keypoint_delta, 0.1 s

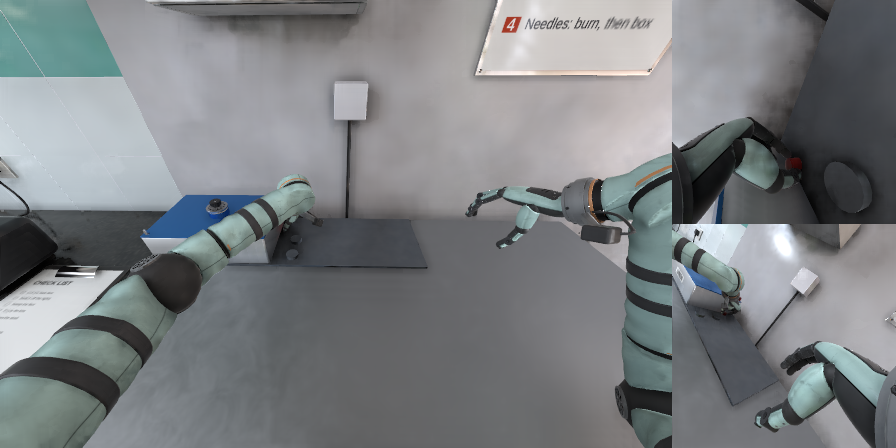R 279 258 327, -26 94 21, -39 -30 87, 62, tips 13 2 105, 18 77 105, 3 77 105. L -155 421 547, -43 90 1, -3 0 -100, 9, tips 13 -24 104, 13 -54 105, 5 -36 61. Base. Head 1 27. Camera 446, 0 61 79, 100 1 0

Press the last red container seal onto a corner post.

R500500500502501496498499504m500501500 L500500500500500495500500504t500503500i500496500m500500501 B500500500 E501500
